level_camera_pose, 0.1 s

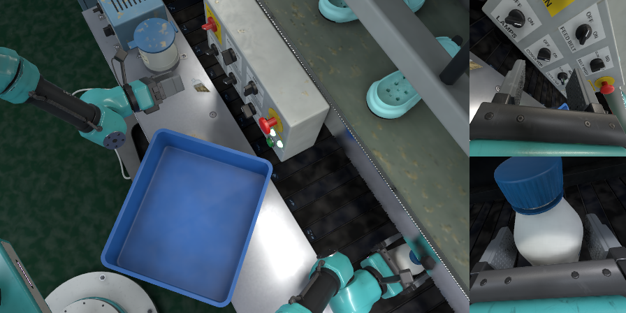R 397 1034 131, 85 21 49, 50 0 -87, 94. L -159 911 539, 87 12 47, 41 -70 -58, 59. Camera 1117, -1 94 35, 100 1 0
R599758283585521549550500413094 L460728385587512547541430442059

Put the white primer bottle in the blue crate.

R599758283585521549550500413054
